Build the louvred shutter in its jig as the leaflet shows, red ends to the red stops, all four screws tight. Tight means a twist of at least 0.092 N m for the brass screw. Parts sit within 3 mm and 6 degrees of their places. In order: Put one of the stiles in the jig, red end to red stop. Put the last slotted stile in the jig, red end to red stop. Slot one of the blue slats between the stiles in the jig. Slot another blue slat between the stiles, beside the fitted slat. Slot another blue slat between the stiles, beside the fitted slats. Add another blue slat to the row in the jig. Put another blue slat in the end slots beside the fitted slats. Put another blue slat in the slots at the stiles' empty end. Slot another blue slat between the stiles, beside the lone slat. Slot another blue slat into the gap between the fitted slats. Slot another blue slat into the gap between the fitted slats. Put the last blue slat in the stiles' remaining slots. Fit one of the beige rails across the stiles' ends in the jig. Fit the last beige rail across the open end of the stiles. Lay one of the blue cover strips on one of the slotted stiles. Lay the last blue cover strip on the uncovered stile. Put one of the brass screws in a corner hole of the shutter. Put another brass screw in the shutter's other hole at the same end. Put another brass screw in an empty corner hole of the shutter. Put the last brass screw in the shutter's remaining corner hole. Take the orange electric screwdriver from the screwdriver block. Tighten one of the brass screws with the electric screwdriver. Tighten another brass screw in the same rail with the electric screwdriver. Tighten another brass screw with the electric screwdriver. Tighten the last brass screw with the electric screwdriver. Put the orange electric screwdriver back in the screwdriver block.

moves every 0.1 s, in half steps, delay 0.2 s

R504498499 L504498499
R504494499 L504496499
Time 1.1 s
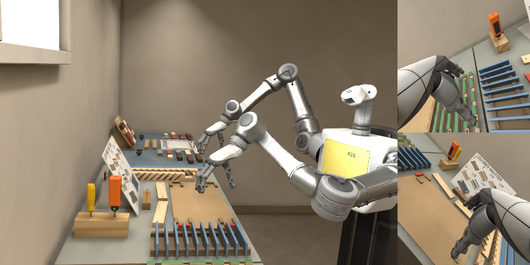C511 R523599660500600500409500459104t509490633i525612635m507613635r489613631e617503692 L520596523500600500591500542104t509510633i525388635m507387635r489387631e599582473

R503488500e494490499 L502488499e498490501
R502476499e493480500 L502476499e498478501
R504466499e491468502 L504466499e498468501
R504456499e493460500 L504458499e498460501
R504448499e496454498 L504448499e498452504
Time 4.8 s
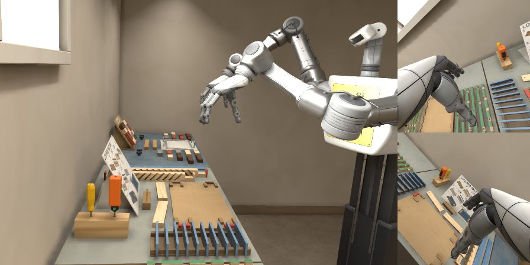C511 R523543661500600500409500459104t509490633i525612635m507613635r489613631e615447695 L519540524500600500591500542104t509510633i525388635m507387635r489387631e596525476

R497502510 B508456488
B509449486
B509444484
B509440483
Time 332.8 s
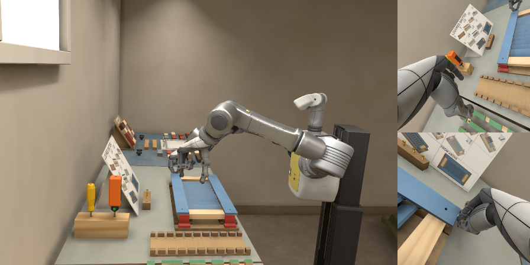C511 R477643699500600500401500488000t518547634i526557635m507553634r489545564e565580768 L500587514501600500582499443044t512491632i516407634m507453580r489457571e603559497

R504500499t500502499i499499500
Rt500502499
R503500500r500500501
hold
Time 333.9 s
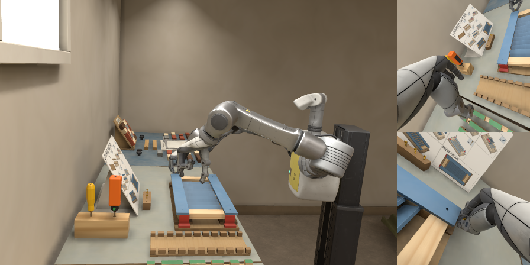C511 R478643699499600500401499488000t518546634i525558635m507553634r489545565e564580767 L500587514501600500582499443044t512491632i516407634m507453580r489457571e603559497

R504496499
hold
hold
hold
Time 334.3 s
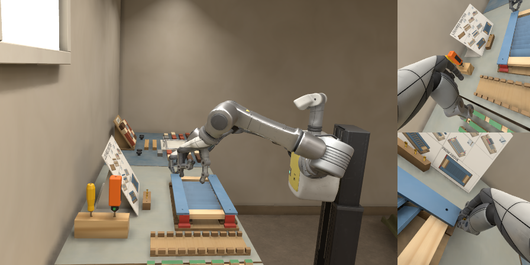C511 R478642698499600500401499488000t518546634i525558635m507553634r489545565e564580767 L500587514501600500582499443044t512491632i516407634m507453580r489457571e603559497

R501494504
R499490506
R500476507499502498500
R502464506
R501450504499500498500
R503446500498500497500
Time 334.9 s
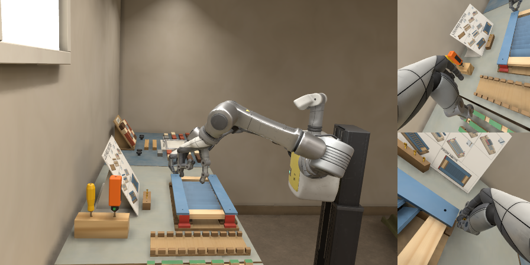C511 R478640699500600500401500488000t518546634i525558635m507553634r489545565e565578767 L500587514501600500582499443044t512491632i516407634m507453580r489457571e603559497

R503454488496500495500
R504466472494500492500
R505482458493500490500
R509490453493500488500
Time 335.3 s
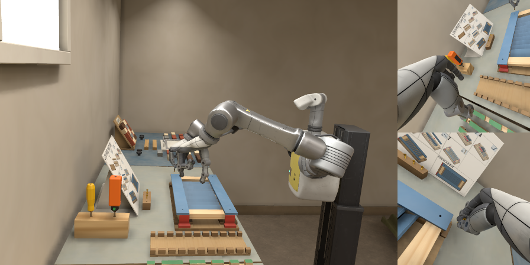C511 R478630697503600498401502488000t518546634i525558635m507553634r489545565e564573766 L500587514501600500582499443044t512491632i516407634m507453580r489457571e603559497

R510500457494500489500e476496473
R508504468494500492500e481500479
R507506482e490500487
R505508494e495504494
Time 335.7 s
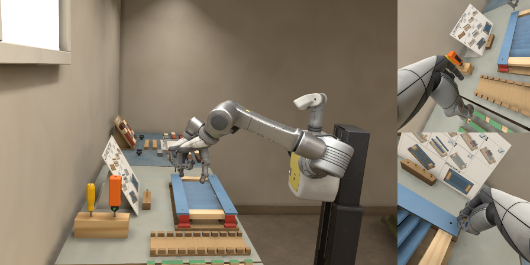C511 R479629688510599493401509488000t518546634i525558635m507553634r489545565e560572761 L500587514501600500582499443044t512491632i516407634m507453580r489457571e603558496

R502502499e498504497 L502496503
hold
hold
hold
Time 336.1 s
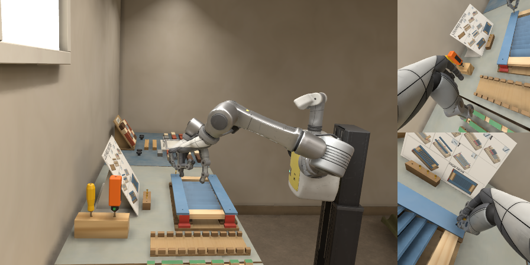C511 R480630686511599492401510488000t518546634i525558635m507553634r489545565e559572761 L500587514501600500582499443044t512491632i516407634m507453580r489457571e603559496

R501500502502500496500i500498499 L504502502500506500500
R501502502505500494500 L508506504500512500500
R502504499507500490500 L514512512500522500500
R503504500508500491500 L521516521501530502500
L526516528501536502500
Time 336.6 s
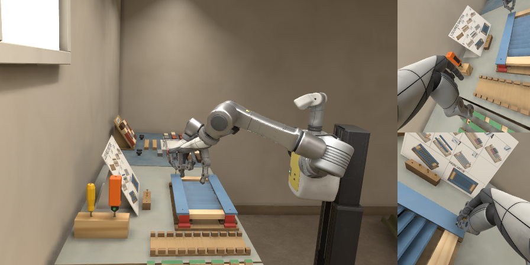C511 R480631686514599494402513488000t518546634i526557635m507553634r489545565e559572759 L500588514501600500580499439044t512491632i516407634m507453580r489457571e603559496

R504498502502500499500t500503499m500499500 L529516528500538500500
Rt500503499 L528516526500536500500
Rt500503499 L525516526500534500500
Rt500503499r500500499 L520512520500526500500
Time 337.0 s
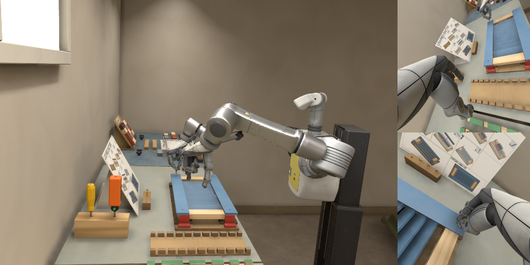C511 R480631686518598497402517489000t518546634i526557635m507553634r489545565e557571757 L505591519500600500563500422044t512491632i516407634m507453580r489457571e603559496

Rt500503499 L515506513500518500500
L509500508502510499500
L505498504
Rt500504499
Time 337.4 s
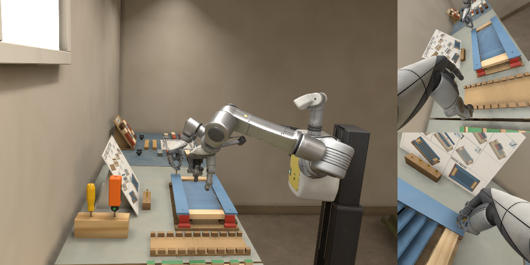C511 R480631686518598497402518489000t518546634i526557635m507553635r489545564e557571757 L509594523500600500547500412044t512491632i516407634m507453580r489457571e603560496

Rt500504499
Rt500503499
R502496503t500503499i499498499
R502496506t500503499
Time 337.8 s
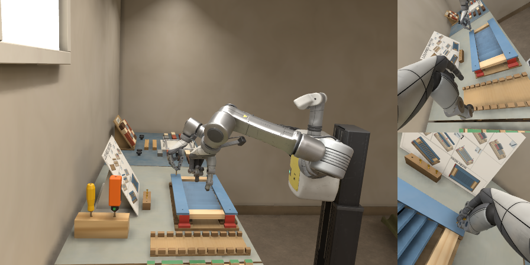C511 R480631686518598497402518489000t518547634i526558635m507553635r489545564e557571757 L509594523500600500546500411044t512491632i516407634m507453580r489457571e603560496

Rt500503499
Rt500503499
Rt500503499
Rt500503499
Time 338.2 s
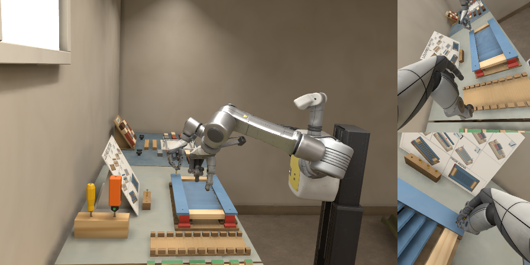C511 R480631686518598497402517489000t518547634i525558635m507553635r489545564e557571757 L509594523500600500546500411044t512491632i516407634m507453580r489457571e603560496

Rt500503499
Rt500503499
R501498502t500503499
Rt500503499
Rt500503499
R503498500t500503499
Rt500503499
Rt500503499
R503500500t500503499
Rt500503499
R504500499t500503499
R503498500t500503499
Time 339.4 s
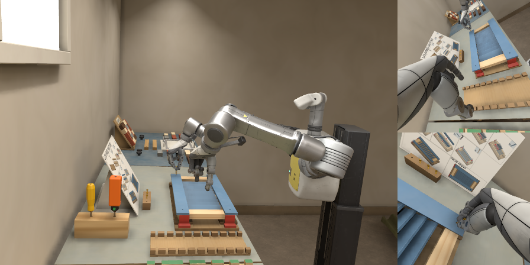C511 R480631686518598497402517489000t518547634i525558635m507553635r489545564e557571757 L509594523500600500546500411044t512491632i516407634m507453580r489457571e603560496

Rt500503499
Rt500503499
Rt500503499
R501498502t500503499
R500500503t500503499
R500500503t500503499
Rt500503499
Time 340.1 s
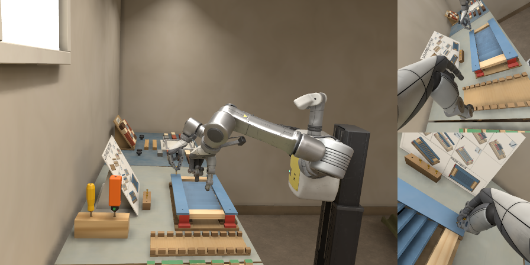C511 R480631686518598497402517489000t518547634i525558635m507553635r489545564e557571757 L509594523500600500546500411044t512491632i516407634m507453580r489457571e603560496

R501498502t500503499
Rt500503499
Rt500503499
Rt500503499
R503496500t500503499
Rt500503499
Rt500503499
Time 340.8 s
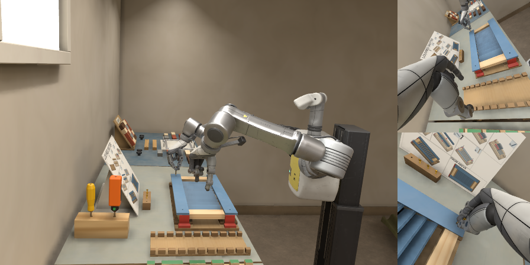C511 R479631686518598497402518489000t518547634i525558635m507553635r489545564e557571757 L509594523500600500546500411044t512491632i516407634m507453580r489457571e603560496

Rt500503499
Rt500503499
Rt500503499
R504498502494500499500t500503499
R504498502490500497500t500503499
R505498504488500497500t500503499
R504500505489500496500t500503499
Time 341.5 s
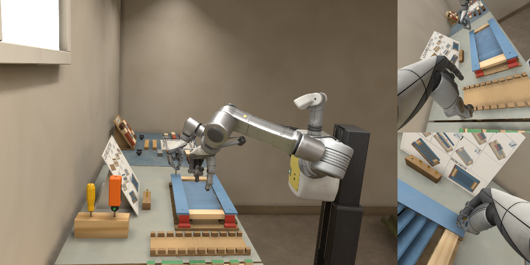C511 R480631685519598494402518488000t518547634i525558635m507553635r489545564e557572758 L509594523500600500546500411044t512491632i516407634m507453580r489457571e603560496

R504500505493500498500t500503499
Rt500503499
Rt500503499
Rt500503499
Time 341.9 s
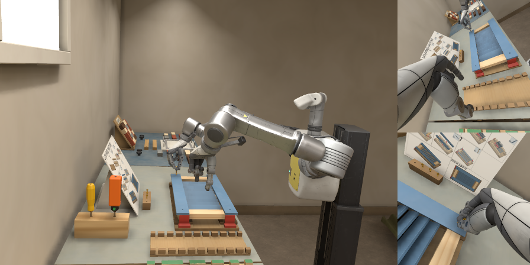C511 R480631686520597489403519487000t518547634i525558635m507553635r489545564e558573759 L509594523500600500546500411044t512491632i516407634m507453580r489457571e603560496

Rt500503499
R501498502506500501500t500503499
R503500500511500504500t500503499
R502500499514500505500t500503499
R502500499515500503500t500503499
Rt500503499
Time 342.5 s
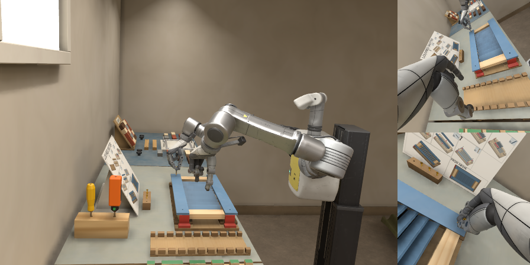C511 R480631686519598494402518488000t518547634i525558635m507553635r489545564e557572757 L509594523500600500546500411044t512491632i516407634m507453580r489457571e603560496

Rt500503499
Rt500503499
Rt500503499
Rt500503499
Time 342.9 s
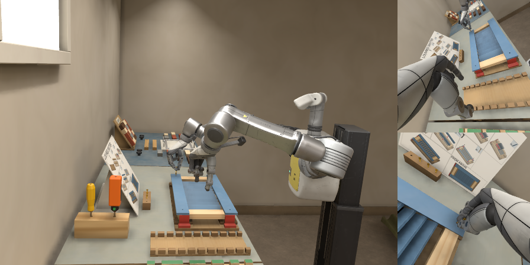C511 R480632686518598499402518489000t518547634i525558635m507553635r489545564e556571756 L509594523500600500546500411044t512491632i516407634m507453580r489457571e603560496

R501500502t500503499 L501500502
R501502502t500503499 L501502502
R503504500t500503499 L502504503
R504506502t500503499e496506495 L504504502e496508501
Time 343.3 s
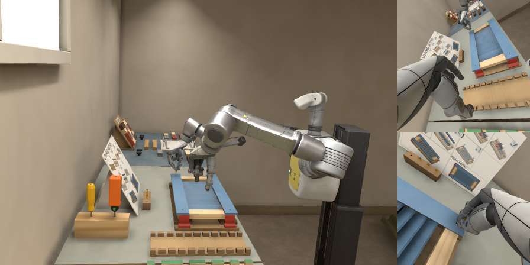C511 R479632686518598499402518489000t518547634i525558635m507553635r489545564e556571756 L509595523500600500546500411044t512491632i516407634m507453580r489457571e602560496

R504506502t500503499e498508497 L504504502e494510502
R502506503t500503499e498510497 L502504503e494512502
R501506502t500503499e496510495 L502504503e491510502
Rt500503499e496510495 L501504502e493510500
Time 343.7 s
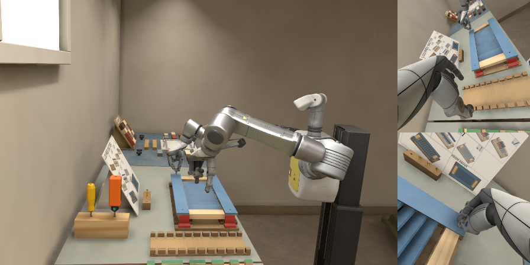C511 R480633686518598499402518489000t518547634i525558635m507553635r489545564e556573756 L509596523500600500546500411044t512491632i516407634m507453580r489457571e603561496

R503502500t500503499 L503502500
Rt500503499
Rt500503499
Rt500503499 L502498503
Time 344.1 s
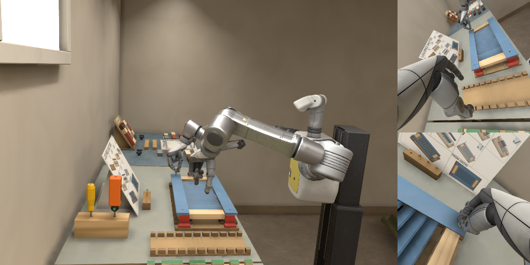C511 R480634686518598499402518489000t518547634i525558635m507553635r489545564e556574756 L509597523500600500546500411044t512491632i516407634m507453580r489457571e603562496

Rt500503499
Rt500503499
Rt500503499
R500498503t500503499
R500500503503500500500t500503499
R500502503t500503499
R502502503t500503499
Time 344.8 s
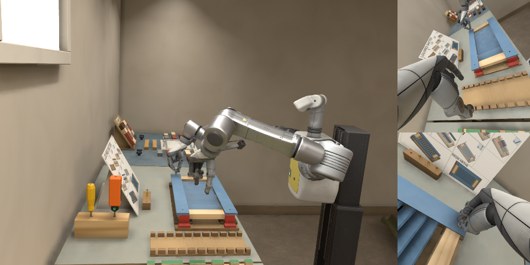C511 R479634686518598499402518489000t518547634i525558635m507553635r489545564e556574756 L509597523500600500546500411044t512491632i516407634m507453580r489457571e603562496

R502504503t500503499
R504506502t500503499
R504510502t500503499
R503512500t500503499
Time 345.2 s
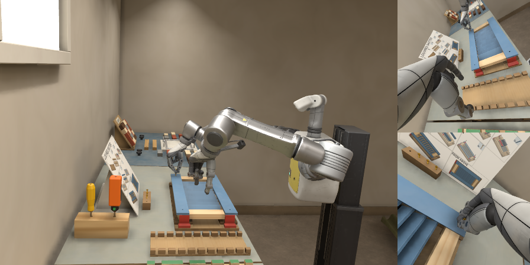C511 R479635686518598500402518489000t518547634i525558635m507553635r489545564e556574756 L509597523500600500546500411044t512491632i516407634m507453580r489457571e603562496

R503510500t500503499
R504508502t500503499
Rt500503499
Rt500503499
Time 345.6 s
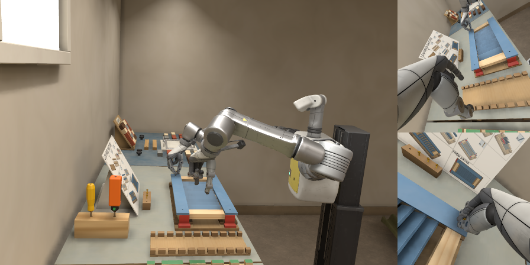C511 R479638686518598500402518489000t518547634i525558635m507553635r489545564e556575756 L509597523500600500546500411044t512491632i516407634m507453580r489457571e603562496

Rt500503499
Rt500503499
Rt500503499
Rt499499500i500501500m500503500r500500502
Rt498491501i500506501m500510501r500499505
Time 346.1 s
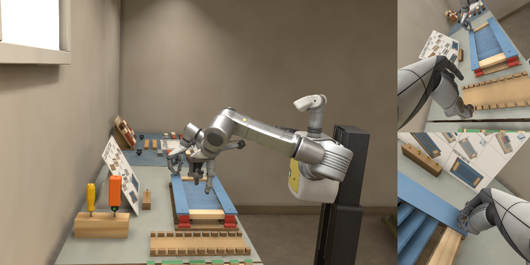C511 R480638686518598500402518489000t518547634i525558635m507553635r489545564e556576756 L509597523500600500546500411044t512491632i516407634m507453580r489457571e603562496

Rt498487501i501509501m500513501r500499506
Ri500508500m500510500r500499505
Rm500505500
Ri500502500
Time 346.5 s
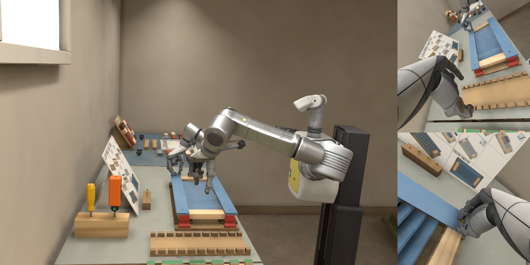C511 R480638686518598500402518489014t516535635i526566636m507566635r489543570e556576756 L509597523500600500546500411044t512491632i516407634m507453580r489457571e603562496

hold
hold
R501492502
R499482498
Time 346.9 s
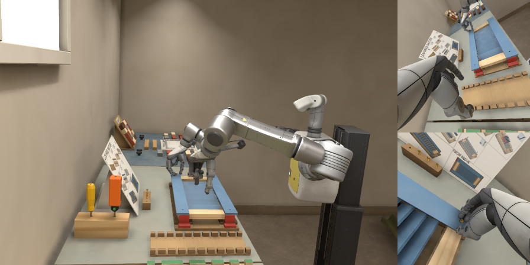C511 R480638686518598500402518489018t516534635i526568635m507567635r489543571e556576756 L509597523500600500546500411044t512491632i516407634m507453580r489457571e603562496

R494474489
R489470479500500503500
R478472461499500506500
R467478447500500507500
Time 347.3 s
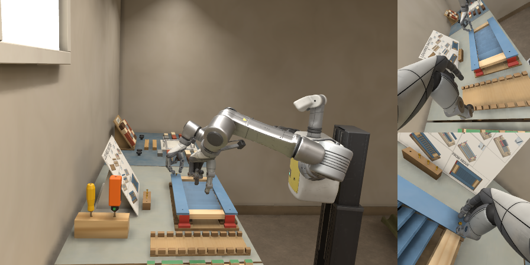C511 R478634684518598500402518489018t516534635i526568635m507567635r489543571e555574754 L509597523500600500546500411044t512491632i516407634m507453580r489457571e603562496

R456490433500498507500e462504431
R449500423500498510500e459510421
R445506416499498511500e460514412
R444510412499500511500
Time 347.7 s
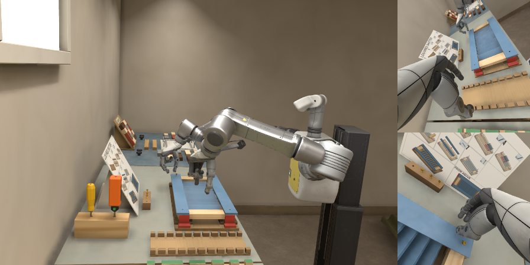C511 R469632671513599501402513488018t516534635i526568635m507567635r489543571e548574741 L509597523500600500546500411044t512491632i516407634m507453580r489457571e603562496

R443512410500500513500
R443510410498500514500
R449512421500500513500
R457516435499500511500
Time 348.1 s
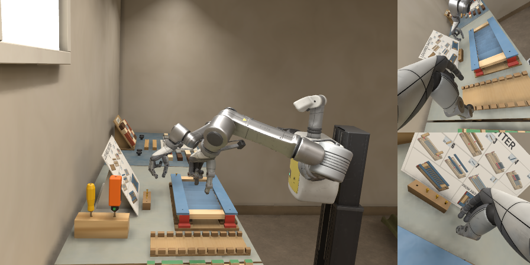C511 R458634655507600501401507488018t516534635i526568635m507567635r489543571e542577726 L509597523500600500546500411044t512491632i516407634m507453580r489457571e603562496

R467520450500498510500
R474524467499498508500
R485522481
R492522493e500516480
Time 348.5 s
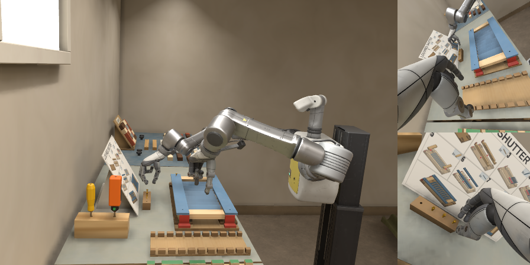C511 R449638641502600501401502487018t516534635i526568635m507567635r489543571e539582709 L509597523500600500546500411044t512491632i516407634m507453580r489457571e603562496

R498516501e499506486
R501510504e500508493 Le491502502
hold
R502498503
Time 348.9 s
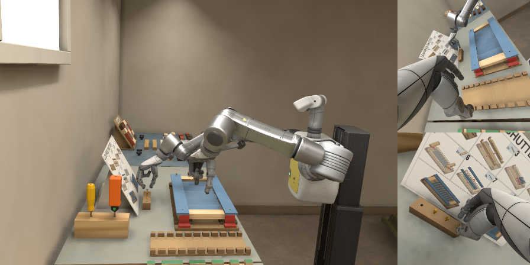C511 R447642640500600500401500487018t516534635i526568635m507567635r489543571e538585705 L509597523500600500546500411044t512491632i516407634m507453580r489457571e603563496

hold
hold
R504504502500502500500
R504510502
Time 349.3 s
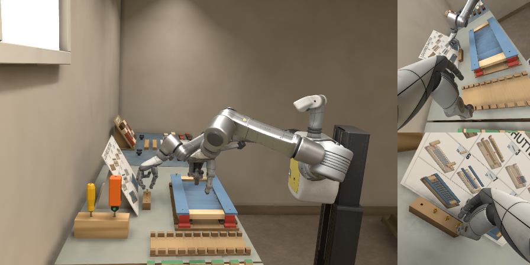C511 R447642640500600500401500487018t516534635i526568635m507567635r489543571e538585705 L509597523500600500546500411044t512491632i516407634m507453580r489457571e603562496

R507516502
R507518502
R505516504
R502512503
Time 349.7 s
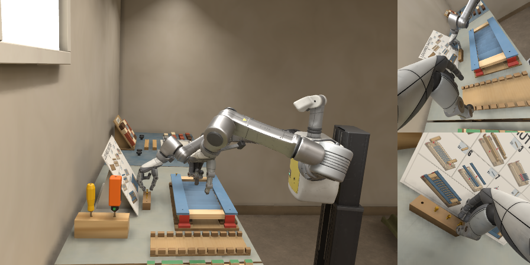C511 R448646640500600500401500488018t516534635i526568635m507567635r489543571e538587706 L509597523500600500546500411044t512491632i516407634m507453580r489457571e603562496

R502506503
hold
hold
Rt501505500i500496500m500497500
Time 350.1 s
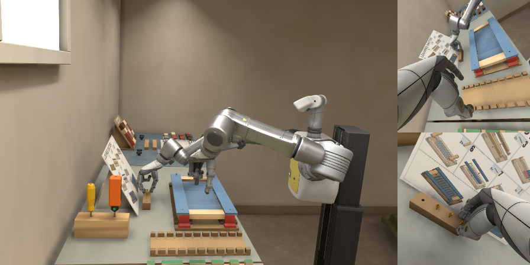C511 R448647640500600500401500488018t516534635i526568635m507567635r489543571e538588706 L509597523500600500546500411044t512491632i516407634m507453580r489457571e603562496

Rt501506500i500495500m500495500
Rt501506500i500494500m500495500
R504500502t501505500i500494500m500495500
Rt500501500i500494500m500495500
Rt500500499i500493499m500495500
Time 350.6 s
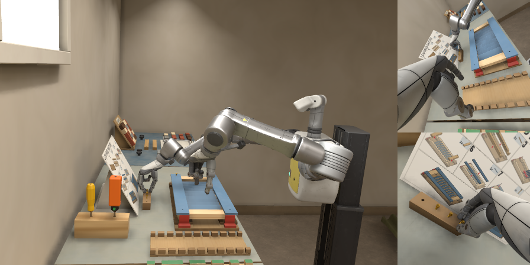C511 R448647640500600500401500488009t516538635i526564636m507563635r489543571e538588706 L509597523500600500546500411044t512491632i516407634m507453580r489457571e603562496

Rm500495500
R502498503t501507498i499498499m500499499r500500499
R504492502t501509498i499499499r500500497
R502486503t501509498
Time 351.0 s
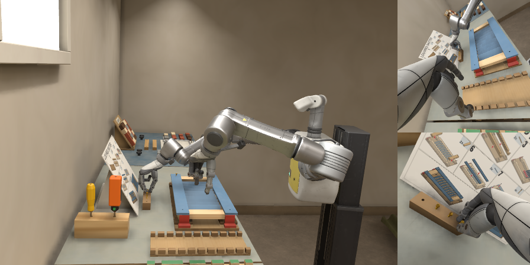C511 R448647640500600500401500488001t517539634i526556635m507556635r489543571e538588706 L509597523500600500546500411044t512491632i516407634m507453580r489457571e603562496

R501476502t500504499r500500497
R502466503r500500497
R504458502r500500497
R505454504r500501497
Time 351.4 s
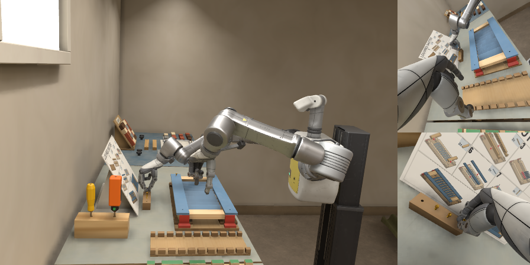C511 R447644640500600500401500488000t518545633i525557635m507557635r489543568e538586706 L509597523500600500546500411044t512491632i516407634m507453580r489457571e603562496

R512456509500494500500e503474510
R523460517500488500500r500501499e504474532
R538468526500482500500r500501499e510480558
R552478535500476500500e513486576
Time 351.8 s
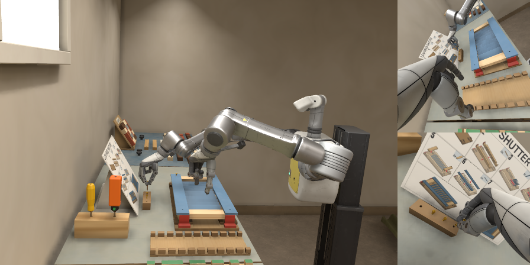C511 R449636641500600500401500485000t518545633i525557635m507557635r489544564e539581710 L509597523500600500546500411044t512491632i516407634m507453580r489457571e603562496

R565484541499468498500e518484585
R573488545499464498500
R577488547499462498500
R579490547499460498500
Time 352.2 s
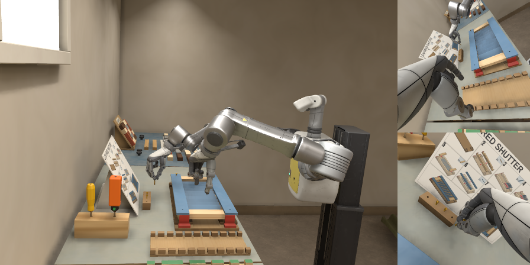C511 R459632648499600500405499467000t518545633i525557635m507557635r489545563e543577728 L509597523500600500546500411044t512491632i516407634m507453580r489457571e603563496

R579490550500460497500
R577488551500460497500
R579486553500462497500
R582486553499462496500e545484571
